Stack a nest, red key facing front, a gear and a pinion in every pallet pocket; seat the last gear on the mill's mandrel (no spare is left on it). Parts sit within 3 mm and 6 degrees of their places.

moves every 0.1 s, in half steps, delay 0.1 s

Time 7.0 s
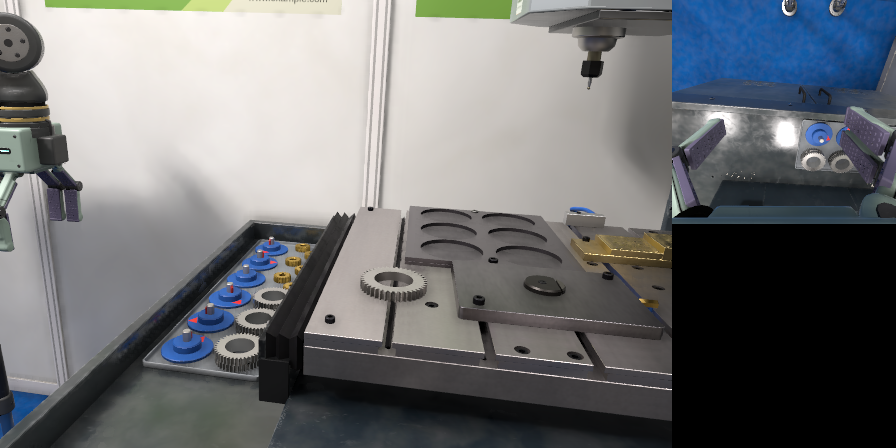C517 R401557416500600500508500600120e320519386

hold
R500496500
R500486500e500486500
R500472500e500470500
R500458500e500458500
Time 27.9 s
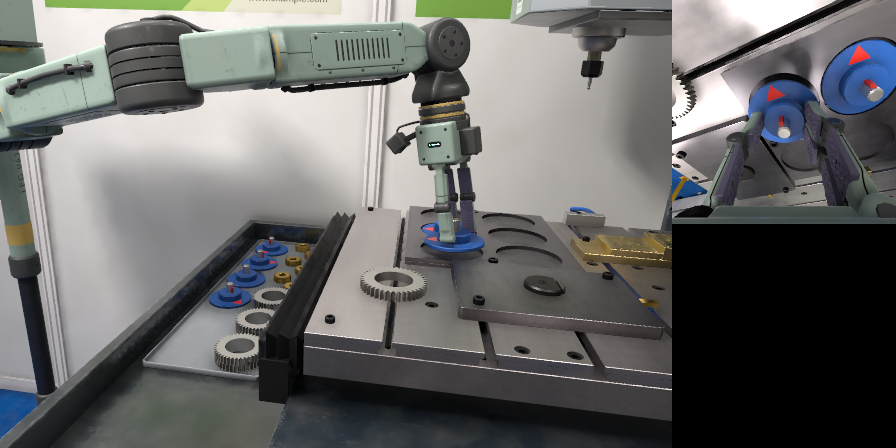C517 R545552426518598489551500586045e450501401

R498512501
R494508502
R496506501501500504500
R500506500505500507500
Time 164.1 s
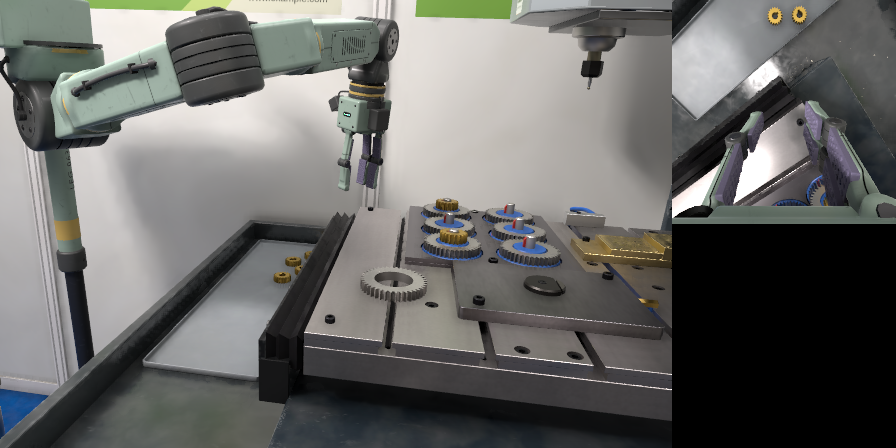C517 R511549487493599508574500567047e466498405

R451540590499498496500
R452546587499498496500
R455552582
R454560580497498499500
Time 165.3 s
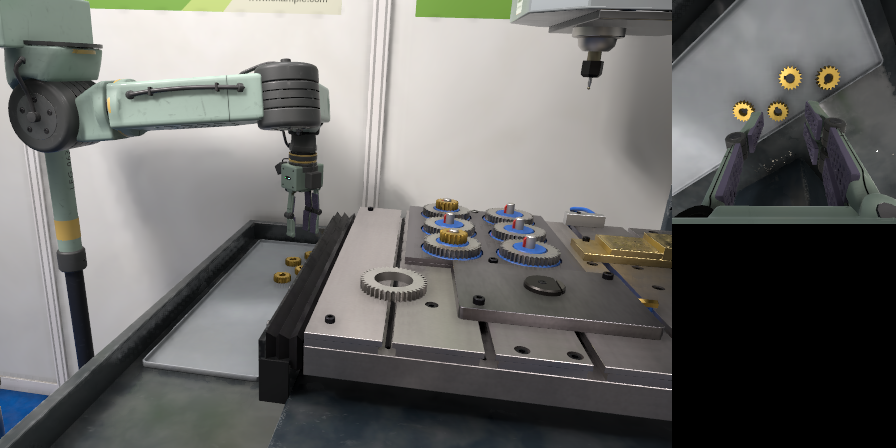C517 R483590535499600501571500571047e483510444

R483566532
R490548519
R495528508
hold
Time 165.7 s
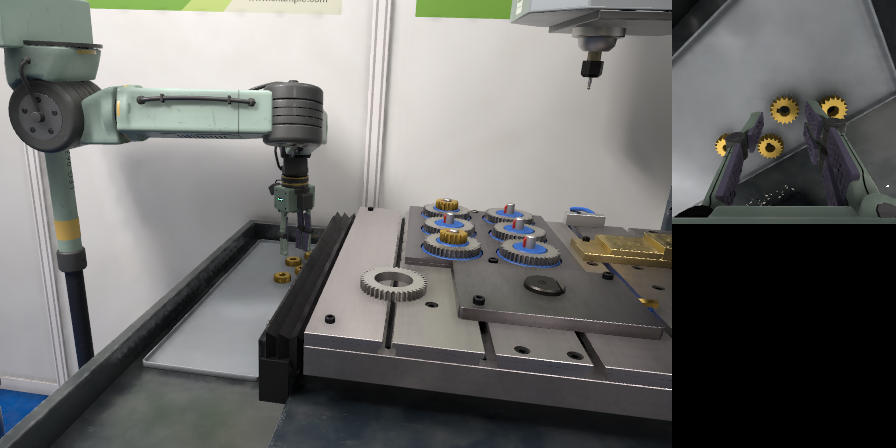C517 R479603542500600500571500570047e485518454

hold
hold
hold
R500514500500496500500
R501528502500494500500
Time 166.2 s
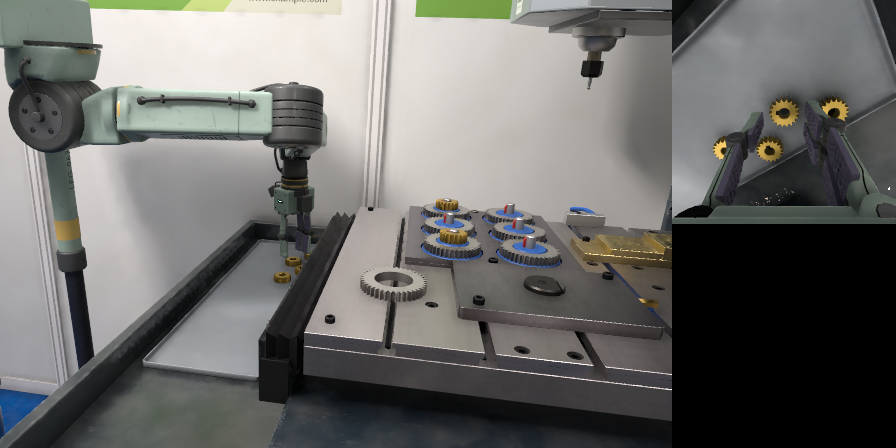C517 R479604542500600500571500570047e485518454

R501530502
R500522500
R497514499
R498506501
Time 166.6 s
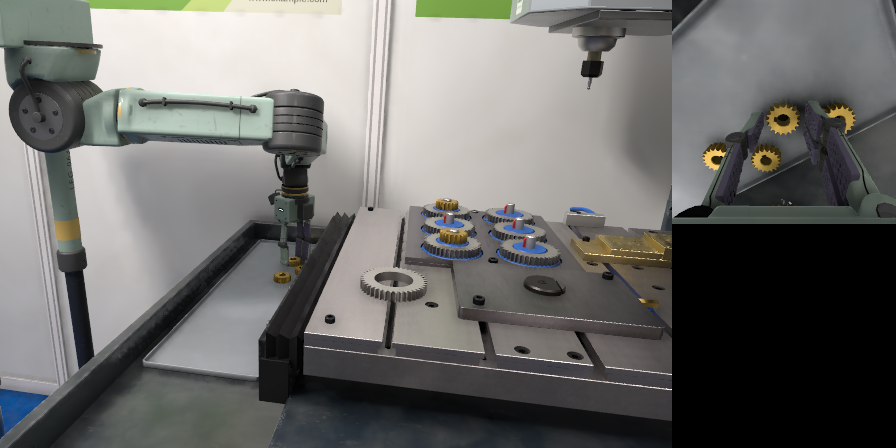C517 R480609542500600500569500572047e485521455

R501502502
R500500500500500500479
R500500500
hold
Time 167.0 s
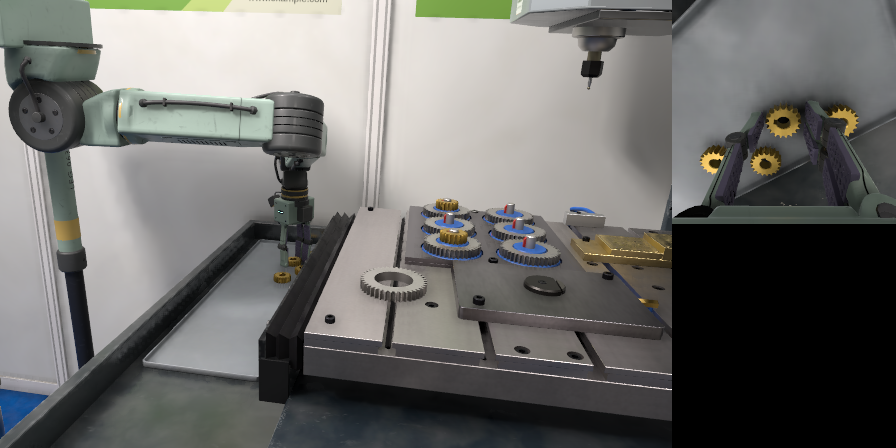C517 R479610542500600500569500572045e485522456

hold
hold
hold
hold
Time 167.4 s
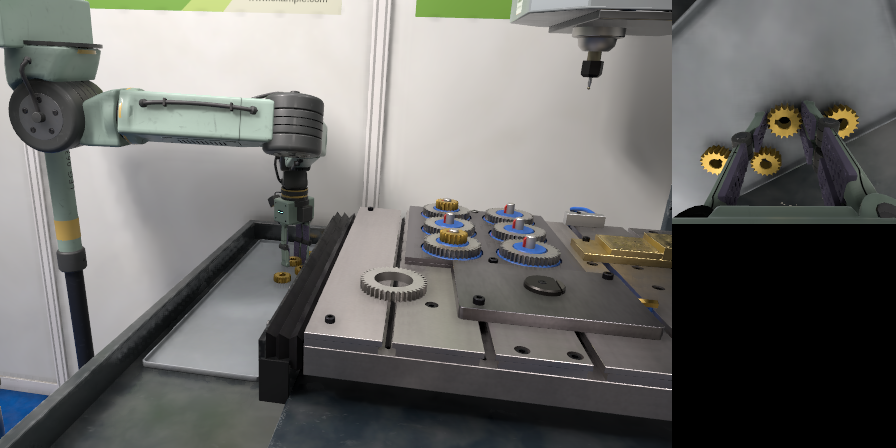C517 R479610542500600500569500572038e485522456

hold
R500476500
R502448495
R514420482500504500500
R526408466498508501500
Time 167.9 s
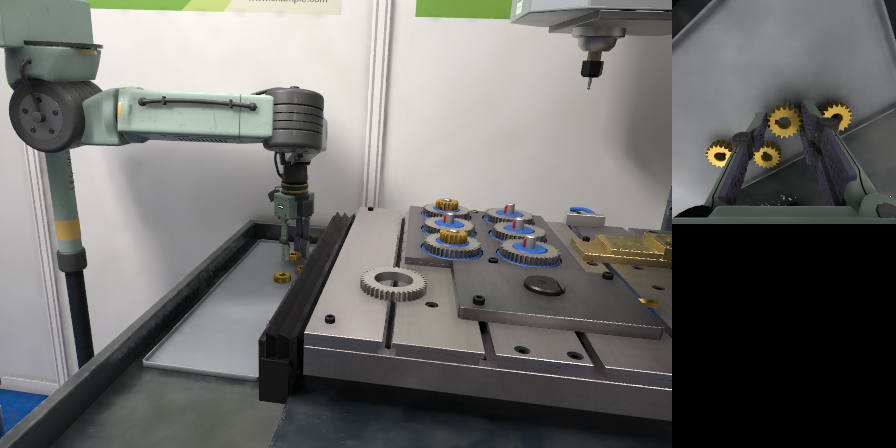C517 R480605542500600500569500572038e485519454

R534404455498514501500
R539404446500518500500
R542408443500520500500
R543412440498522501500
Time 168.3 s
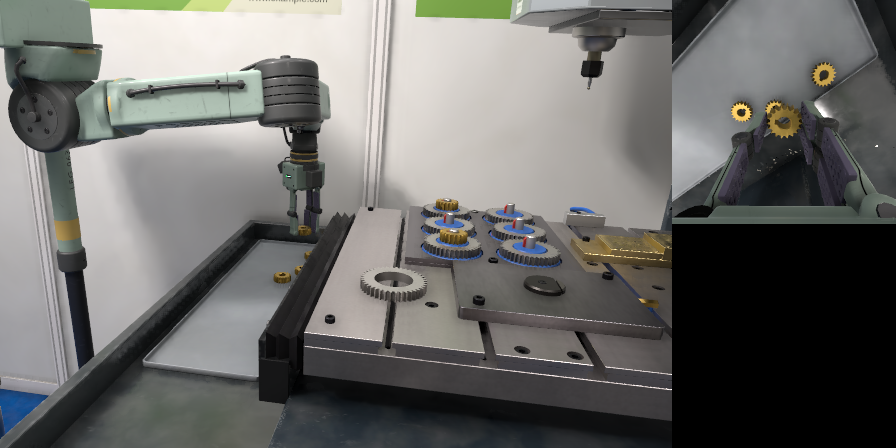C517 R486585533500600501576499566038e483508444

R545414438498522501500
R548418434498522501500
R554424428498522501500
R557434424500522500500
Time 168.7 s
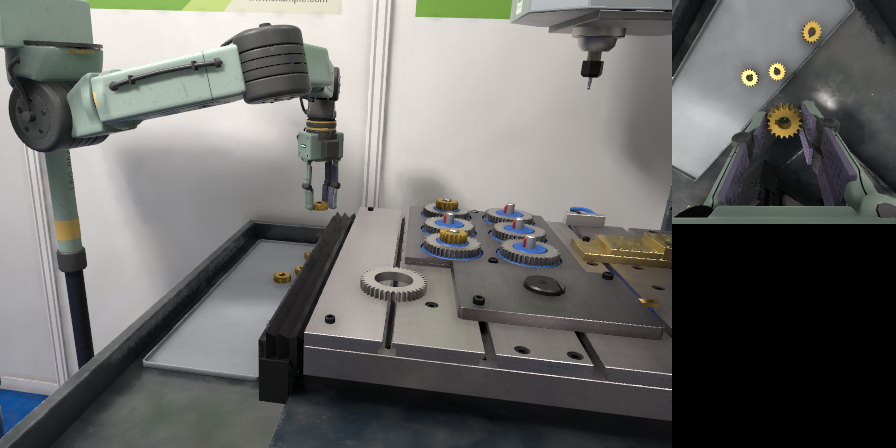C517 R496566520500600500585500553038e478498431

R560444421500522500500
R562450416500522500500
R563460413498520501500
R566464410498522501500
